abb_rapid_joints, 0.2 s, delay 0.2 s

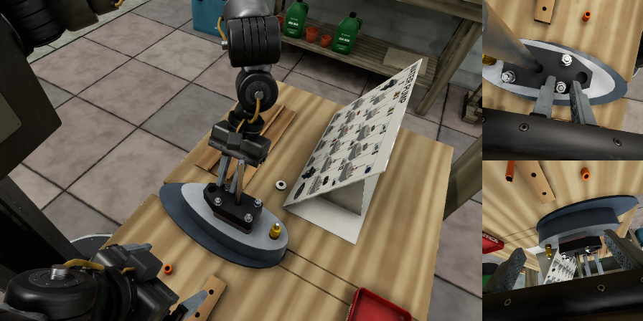R joints 96 27 -93 122 -53 -9 110, 469 -9 992, 17 56 -81, -96 29 0, 110. L joints 107 45 -117 112 -50 20 -120, 478 213 946, -8 -43 -90, -98 17 0, 22. Torso joints 717. Base. Camera 602 -128 1468, -18 61 -77, 94 34 5
T_ROB_R: MoveAbsJ [95.9,26.8,-93.3,121.8,-53.0,-9.3,110.4], vmax, fine, tool0;
T_ROB_R: g_MoveTo 109.9;
T_ROB_L: MoveAbsJ [107.3,45.3,-117.2,112.2,-49.6,19.8,-120.1], vmax, fine, tool0;
T_ROB_L: g_MoveTo 21.6;
Set_torso [716.7];
Set_base [0.0,0.0,0.0];

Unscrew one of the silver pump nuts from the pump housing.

T_ROB_R: MoveAbsJ [95.9,26.8,-93.3,121.9,-53.1,-9.4,110.6], vmax, fine, tool0;
T_ROB_L: MoveAbsJ [107.4,45.4,-117.1,112.5,-49.6,19.7,-119.8], vmax, fine, tool0;
T_ROB_L: g_MoveTo 0.0;
